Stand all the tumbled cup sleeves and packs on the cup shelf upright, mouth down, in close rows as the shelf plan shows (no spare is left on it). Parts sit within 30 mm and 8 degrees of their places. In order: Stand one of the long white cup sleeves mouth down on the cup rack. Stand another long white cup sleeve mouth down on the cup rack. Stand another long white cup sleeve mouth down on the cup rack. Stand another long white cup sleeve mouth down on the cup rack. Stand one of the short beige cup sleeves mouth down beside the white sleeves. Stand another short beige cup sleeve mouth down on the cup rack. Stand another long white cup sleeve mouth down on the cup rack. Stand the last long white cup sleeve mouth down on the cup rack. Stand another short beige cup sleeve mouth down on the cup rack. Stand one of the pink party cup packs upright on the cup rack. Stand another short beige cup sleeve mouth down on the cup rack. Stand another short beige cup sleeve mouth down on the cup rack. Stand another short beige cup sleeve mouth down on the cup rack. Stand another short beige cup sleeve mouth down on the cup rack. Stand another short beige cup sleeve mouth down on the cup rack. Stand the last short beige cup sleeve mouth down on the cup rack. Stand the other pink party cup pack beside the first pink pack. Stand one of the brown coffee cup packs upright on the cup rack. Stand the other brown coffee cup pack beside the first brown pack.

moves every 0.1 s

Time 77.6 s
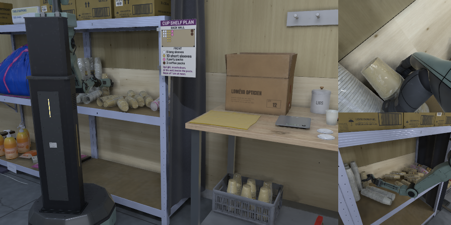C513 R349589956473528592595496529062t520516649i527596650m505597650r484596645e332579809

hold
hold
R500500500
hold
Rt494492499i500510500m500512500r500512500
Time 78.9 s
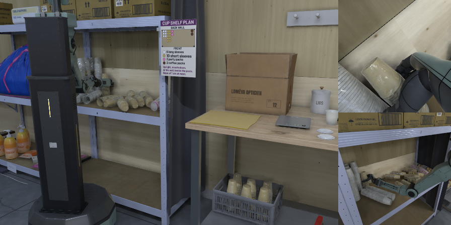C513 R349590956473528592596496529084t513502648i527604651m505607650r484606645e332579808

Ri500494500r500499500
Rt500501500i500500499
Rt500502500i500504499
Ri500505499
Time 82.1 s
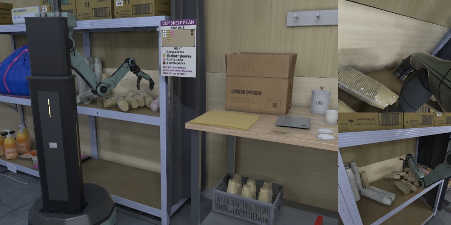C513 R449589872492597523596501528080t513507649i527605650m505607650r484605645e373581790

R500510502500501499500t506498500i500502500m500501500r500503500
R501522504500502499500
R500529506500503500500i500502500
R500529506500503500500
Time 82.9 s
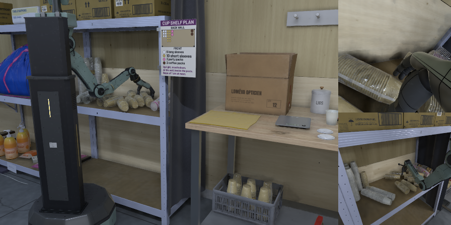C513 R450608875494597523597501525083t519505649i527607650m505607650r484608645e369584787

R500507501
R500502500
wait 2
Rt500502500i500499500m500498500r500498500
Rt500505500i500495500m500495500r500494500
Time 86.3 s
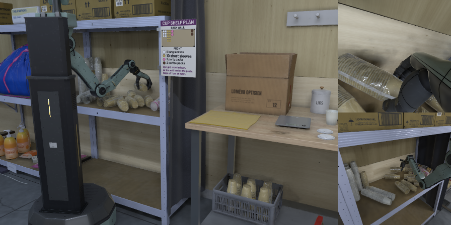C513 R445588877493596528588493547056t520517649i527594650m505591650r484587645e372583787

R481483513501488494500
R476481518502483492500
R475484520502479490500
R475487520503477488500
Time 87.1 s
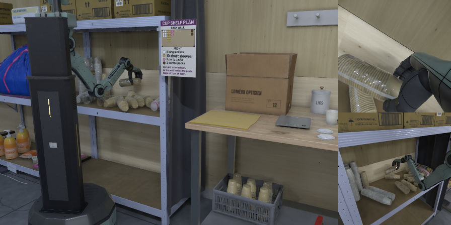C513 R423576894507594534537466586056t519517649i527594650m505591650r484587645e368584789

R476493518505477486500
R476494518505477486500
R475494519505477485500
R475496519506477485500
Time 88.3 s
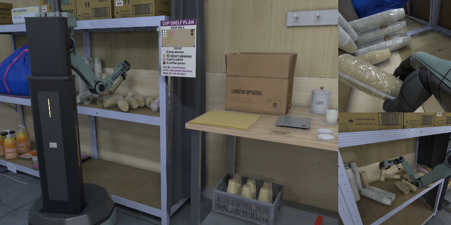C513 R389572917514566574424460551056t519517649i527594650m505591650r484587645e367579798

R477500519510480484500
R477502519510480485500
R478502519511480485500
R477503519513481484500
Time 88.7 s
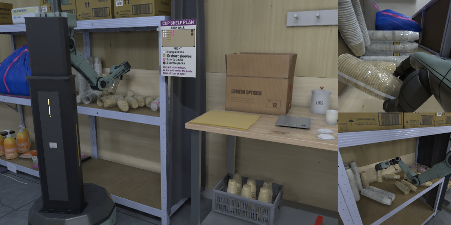C513 R379573926504550586405476518056t519517649i527594650m505591650r484587645e368573806

R477504520513481484500
R479506520512482485500
R480507520512484487500
R483510519510488489500
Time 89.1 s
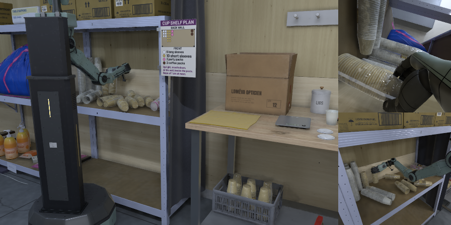C513 R369576935488533594401498489056t519517649i527594650m505591650r484587645e369564815

R486510517507491492500
R491509514504495495500
R495507510502498498500
R498504505
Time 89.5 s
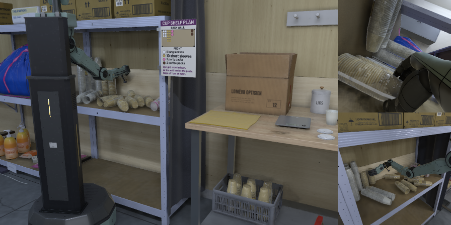C513 R365580941482526595402507480056t519517649i527594650m505591650r484587645e369556821

hold
hold
hold
R499500500
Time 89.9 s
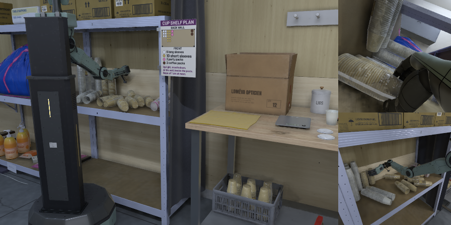C513 R365580942482526595402507480056t519517649i527594650m505591650r484587645e369555821

R499502502499500500500
R498503503
R498503503499500500500
R498504503
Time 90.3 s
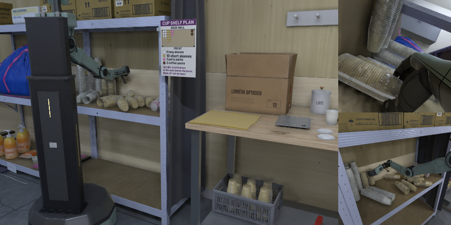C513 R364582943482528594402507479056t519517649i527594650m505591650r484587645e369554823

R498503503499500500500
R499504501
R500504500
R501504500
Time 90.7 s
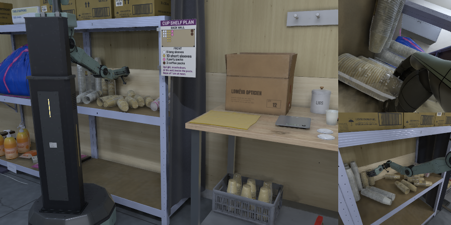C513 R363584944482528594402506479056t519517649i527594650m505591650r484587645e369552824

R501503500
R500504499
R500505499
R500499500
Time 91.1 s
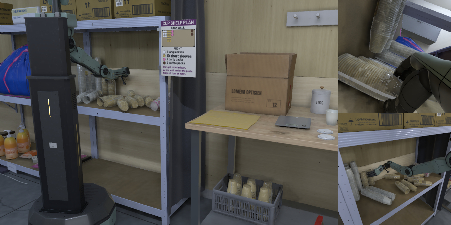C513 R364584943482528594402506479056t519517649i527594650m505591650r484587645e369552824

hold
hold
hold
hold
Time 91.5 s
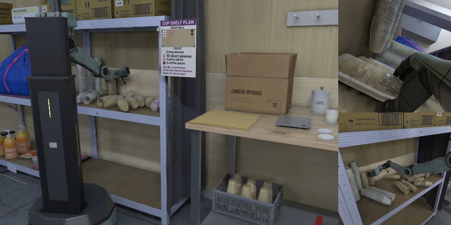C513 R364584943482528594402506479056t519517649i527594650m505591650r484587645e369552824

hold
Rt492487499i500513500m500512500r500512500
Rt491481498i500517500r501513500
Ri499517499m500512500r501513500
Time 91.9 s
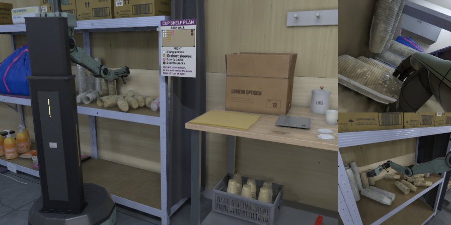C513 R364584944482528594402506479078t512506648i527606650m505601650r484598645e369552824

Rt497486498i500509499m500507499r500508500
Rt500499500i500497500m501500500r499500500
Rt502503500i501493500m500497500r499497500
Rr500496500
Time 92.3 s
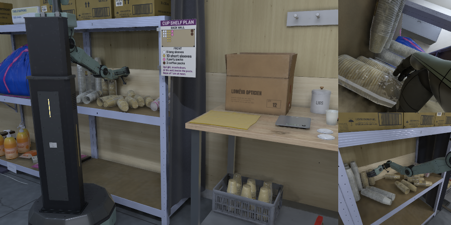C513 R364584943482528594402506479082t512503647i527605650m505602650r484600645e369552824

hold
Rm500499500r500499500
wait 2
R501499492
R503498484
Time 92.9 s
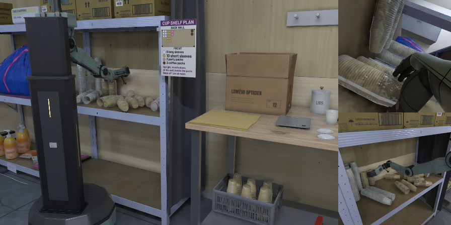C513 R364584942482529594402506479079t513504647i527604649m505600650r484598645e368554822

R505497475
R505495470500500500500
R497496470496500499500
R487497473492501497500
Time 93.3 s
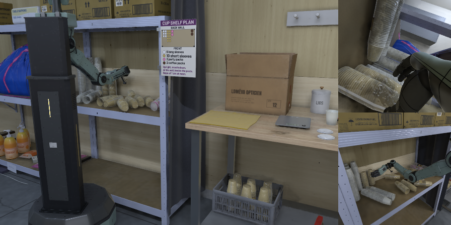C513 R365582930483531593402507480079t513504647i527604649m505600650r484598645e367567813

R480498475490501495500
R468498478486502492500
R458498481481504490500
R449500483478506489500
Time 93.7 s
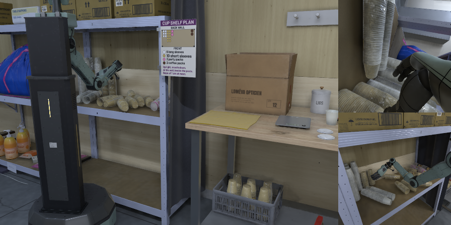C513 R352582919492552585403514482079t513504647i527604650m505600650r484598645e358575809

R442502483477508488500
R439502482477511487500
R439503481478513487500
R439505481479513486500
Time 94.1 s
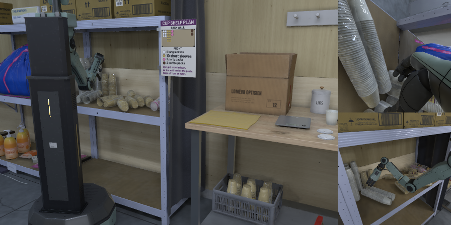C513 R327583910517577562405529491079t513504647i527604650m505600650r484598645e339575813

R441507481480514486500
R446508481483514487500
R455509483486512488500
R470513488489509491500
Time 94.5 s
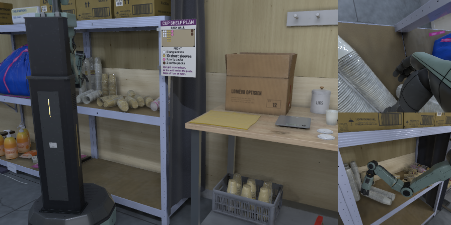C513 R304587901544583534412547500079t513504647i527604650m505600650r484598645e320570818

R487517493493506494500
R497515497496504497500
R500507499
R500501500
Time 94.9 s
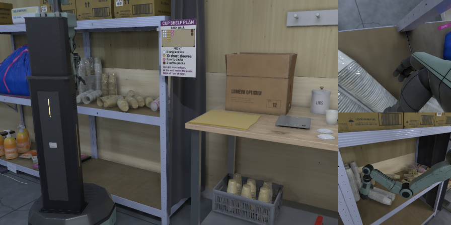C513 R301592899552582525415553502079t513504647i527604650m505600650r484598645e316569818

hold
Rt503502501m500504500r500505500
R504506501t507503502i500501501r500507500
R510516503
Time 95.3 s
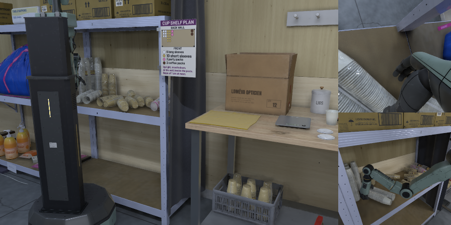C513 R301593899551582525415552502079t515505648i527604650m505603650r484602645e316570817

R515523504
R517525505t501501500
R516524504
R513521502
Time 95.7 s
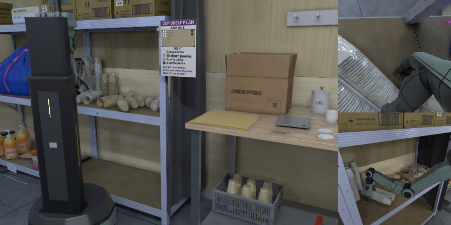C513 R308604901551582525415552502078t519508649i527605650m505604650r484605645e320573815

R509515501
R505508501
R502505500
R501503500500500501500
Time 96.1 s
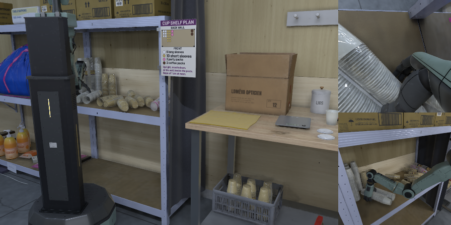C513 R311609901551582525415552502078t519508649i527605650m505604650r484605645e322574814

R502503500
R503505501
R503505501t501501500
R502504500
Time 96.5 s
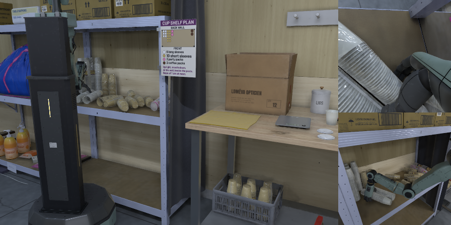C513 R311610901551582525415552502080t518506649i527605650m505604650r484605645e322574814

Rt502503500
hold
hold
Rt501501500i500502499r500499500
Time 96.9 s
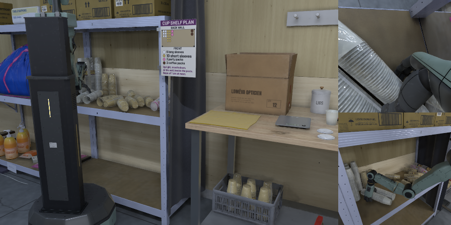C513 R312610901551583525414552502077t519508649i527604650m505604650r484605645e322575813

Rt500504500i500498499m500496500r500496500
Rt500505500i500497500m500495500r500494500
Rt500505500i500494500m500495500
Rt500505500i500494500m500495500r500495500
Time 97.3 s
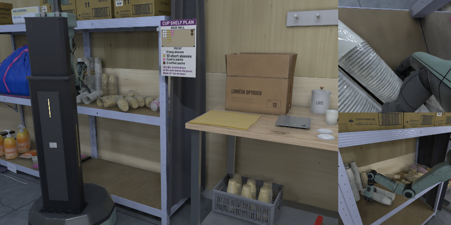C513 R312611901551583525414552502070t519512649i527602650m505600650r484600645e322575813

Rt500499500m500495500r500495500
Rt500499500i500495500m500495500r500495500
Rt501509500m500498499r500496500
Rt502527497i500488499m500495499
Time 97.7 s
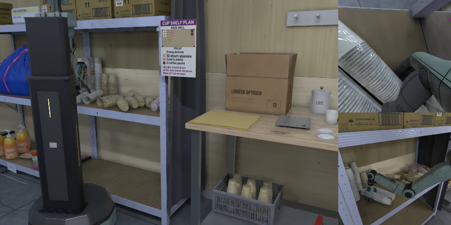C513 R312611901550583525414552502066t519511649i527597650m505596650r484594645e322575813

R500499500t503542492i500481498m501491498
Rt503542491i500478497m501489498r500494499
Rt503542490i499475496m501486497
Rm500485497
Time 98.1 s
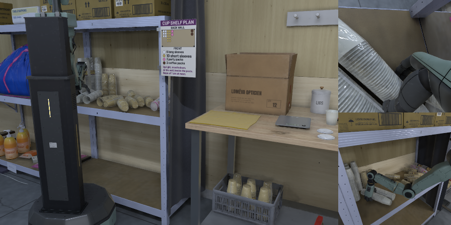C513 R312610901551583525414552502061t520516649i527597650m505596650r483593645e322574813

hold
Rm500486497
hold
R499493500
R497483499
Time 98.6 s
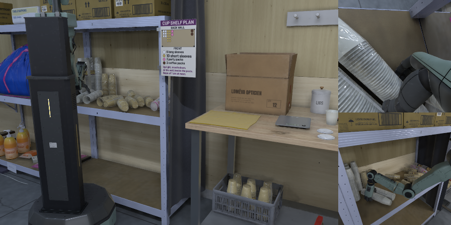C513 R312609901550583525414552502061t521516649i527597650m505596650r483593645e322574814

R495472500502503501500
R494465502504508504500t501541489m501487497r501495500
R495466504505512507500
R499472504505516510500
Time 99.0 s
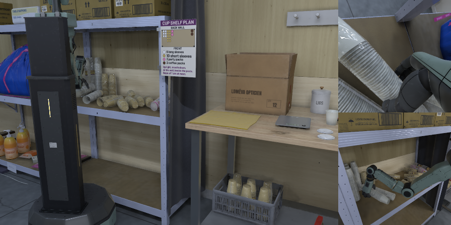C513 R309596902548584524412546514061t521516649i527597650m505596650r484593645e322572816

R502478504505516511500
R503483504504514510500
R502489502502510507500
Rt500541489r501494499
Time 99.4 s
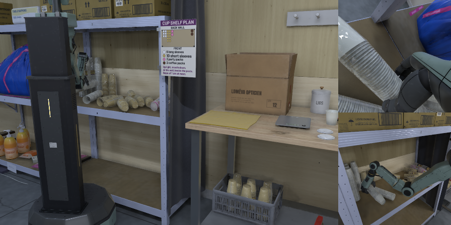C513 R309588904540589520412532535061t521516649i527597650m505596650r484593645e325572816

hold
hold
R500497501500501500500
R503488503501505504500
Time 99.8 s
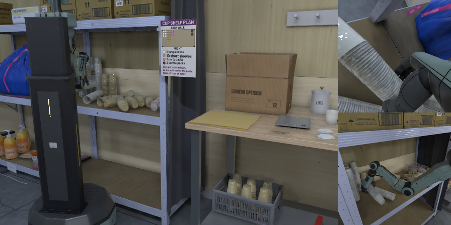C513 R309588904540590519412531536061t521516649i527597650m505596650r484592645e325572816

R505479505502510508500
R506477505503515512500t499541489i500475495
R507478505503519515500
R507481505503521516500
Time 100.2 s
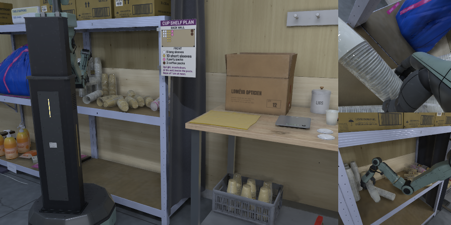C513 R311579907528595515418515556061t520516649i527596650m505596650r484593645e329571817

R507483505504521517500
R507484505504521518500
R507485504504521518500
R507485504504520518500
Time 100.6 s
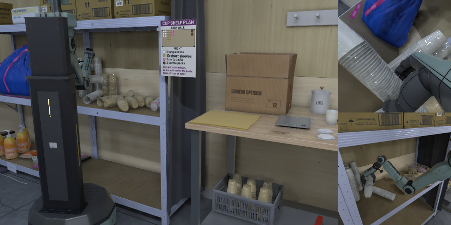C513 R313571910506599515440491580061t519516649i527596650m505596650r484593645e333574814

R507486504504520518500
R507487504504520519500
R506489503503520519500
R506489503504520519500
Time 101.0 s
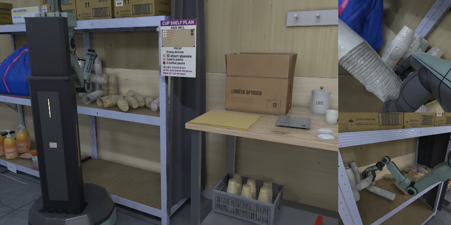C513 R316564913483596522473474593061t519516649i527596650m505596650r484593645e336579809

R506490503504520519500
R506490504504519519500
R505491504505519520500
R505492504505519520500
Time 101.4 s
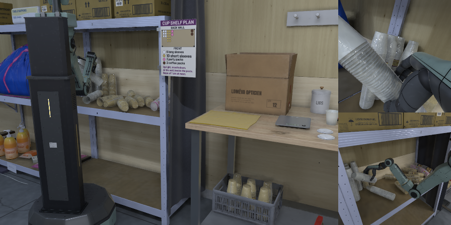C513 R319559916464586536511465593061t517516648i527596650m505596650r484592645e336584802

R504493505505518520500t504542490i500476496
R504494506505518520500
R503496506505519520500
R503496508506519520500
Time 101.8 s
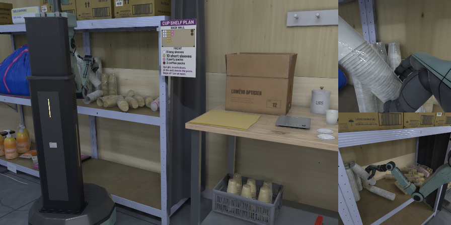C513 R321556919452569554547468582061t517516648i528596650m505596650r484592645e334588795

R502498510506518520500
R501500512506518519500
R500502513506518519500t505542490r500495499
R499506515506518517500
